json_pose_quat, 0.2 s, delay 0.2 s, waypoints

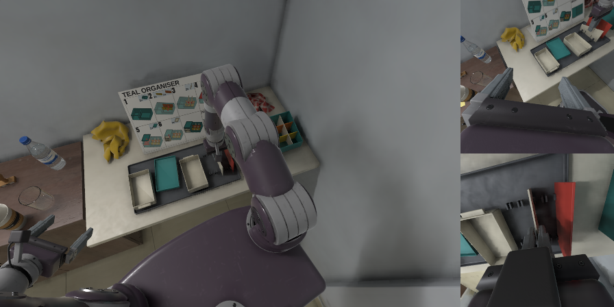R 463 -234 60, 0 0 -100, -17 -98 0, 10. L 335 273 304, 66 -42 -63, -69 -67 -27, 94. Base. Head -30 59. Camera 1 -33 920, 44 -26 -86, -50 -87 0
{"right": {"position": [0.463, -0.234, 0.060], "rotation": [0.000, 0.996, -0.088, 0.001], "gripper": 0.010}, "left": {"position": [0.335, 0.273, 0.304], "rotation": [0.046, 0.807, -0.404, 0.429], "gripper": 0.094}, "base": [0.000, 0.000, 0.000], "head": [-0.524, 1.031]}

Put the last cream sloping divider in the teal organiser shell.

{"right": {"position": [0.463, -0.234, 0.059], "gripper": 0.000}, "base": [0.000, 0.000, 0.001]}
